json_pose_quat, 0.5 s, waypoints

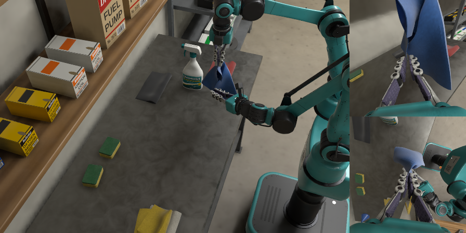R 548 38 391, 0 0 -100, -100 -5 0, 2. L 544 64 236, 80 -52 -31, -55 -84 0, 10. Camera 274 1207 1399, 25 -61 -75, -94 -35 -2
{"right": {"position": [0.548, 0.038, 0.391], "rotation": [0.001, 0.724, -0.690, 0.000], "gripper": 0.002}, "left": {"position": [0.544, 0.064, 0.236], "rotation": [0.168, 0.776, -0.229, 0.563], "gripper": 0.010}}

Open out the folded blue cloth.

{"right": {"position": [0.548, 0.039, 0.391], "gripper": 0.000}, "left": {"position": [0.547, 0.063, 0.236], "rotation": [0.168, 0.776, -0.230, 0.563], "gripper": 0.000}}
